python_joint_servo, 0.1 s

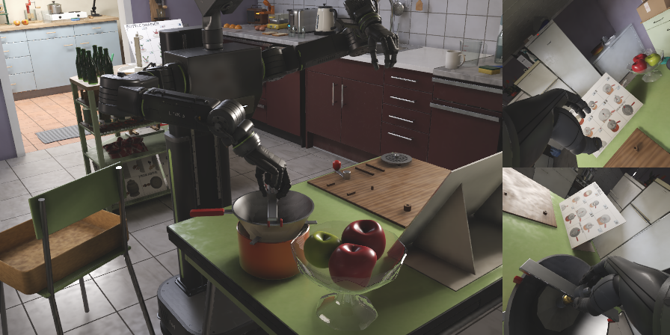R joints 102 45 -107 82 106 -47 -11, 620 -191 182, 0 -1 -100, 73 68 -1, 19, tips 13 23 105, 20 54 106, 5 55 105, -9 36 49, -18 35 44. L joints 115 67 -81 113 80 -73 39, 522 257 399, 25 -5 -97, -95 17 -26, 42, tips 12 -12 104, 20 -66 105, 5 -67 105, -8 -34 55, -18 -33 50. Torso joints 650. Camera 1502 -818 671, -78 51 -37, 56 83 -4
right.servo_j([1.784, 0.790, -1.867, 1.439, 1.843, -0.818, -0.186])
right.gripper.move(0.019)
right.move_thumb(0.013, 0.023, 0.105)
right.move_index(0.020, 0.054, 0.106)
right.move_middle(0.005, 0.055, 0.105)
right.move_ring(-0.009, 0.036, 0.049)
right.move_little(-0.018, 0.035, 0.044)
left.servo_j([2.005, 1.171, -1.422, 1.968, 1.396, -1.277, 0.679])
left.gripper.move(0.042)
left.move_thumb(0.012, -0.012, 0.104)
left.move_index(0.020, -0.066, 0.105)
left.move_middle(0.005, -0.067, 0.105)
left.move_ring(-0.008, -0.034, 0.055)
left.move_little(-0.018, -0.033, 0.050)
torso.move(0.650)

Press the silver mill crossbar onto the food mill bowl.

right.servo_j([1.796, 0.791, -1.859, 1.437, 1.849, -0.836, -0.186])
right.gripper.move(0.004)
right.move_thumb(0.013, 0.029, 0.103)
right.move_index(0.019, 0.050, 0.105)
right.move_middle(0.005, 0.052, 0.104)
right.move_little(-0.018, 0.034, 0.044)
left.move_thumb(0.013, -0.012, 0.104)
left.move_middle(0.005, -0.066, 0.105)
left.move_ring(-0.008, -0.034, 0.054)
